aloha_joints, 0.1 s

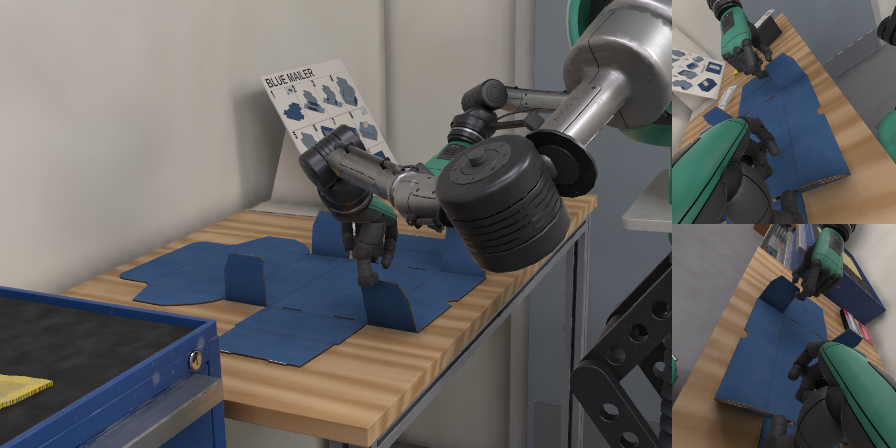R joints 21 50 -38 119 73 -63 -35, 365 -95 69, 2 7 -100, 23 97 7, 26, tips 16 20 105, 16 78 108, 6 43 74, -10 40 66, -22 39 60. L joints 26 59 -40 114 90 -62 -51, 373 151 69, 1 -7 -100, -12 99 -7, 26, tips 16 -20 105, 16 -78 108, 6 -43 74, -10 -40 66, -21 -39 60. Torso joints 349. Base. Camera -150 1273 484, 45 -86 -26, -89 -45 -3
[0.448, 1.031, -0.699, 1.982, 1.565, -1.076, -0.885, 0.27, 0.016, -0.020, 0.105, 0.016, -0.078, 0.108, 0.006, -0.043, 0.074, -0.010, -0.040, 0.066, -0.021, -0.039, 0.060, 0.375, 0.872, -0.660, 2.074, 1.282, -1.094, -0.606, 0.27, 0.016, 0.020, 0.105, 0.016, 0.078, 0.108, 0.006, 0.043, 0.074, -0.010, 0.040, 0.066, -0.022, 0.039, 0.060, 0.349, 0.000, 0.000, 0.000]

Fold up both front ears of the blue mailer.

[0.469, 0.990, -0.740, 1.982, 1.545, -1.049, -0.855, 0.28, 0.016, -0.018, 0.106, 0.016, -0.078, 0.108, 0.006, -0.043, 0.074, -0.010, -0.040, 0.066, -0.021, -0.040, 0.060, 0.384, 0.818, -0.684, 2.061, 1.251, -1.078, -0.588, 0.28, 0.017, 0.019, 0.105, 0.016, 0.078, 0.108, 0.006, 0.043, 0.074, -0.010, 0.040, 0.065, -0.021, 0.039, 0.060, 0.349, 0.000, 0.000, 0.000]
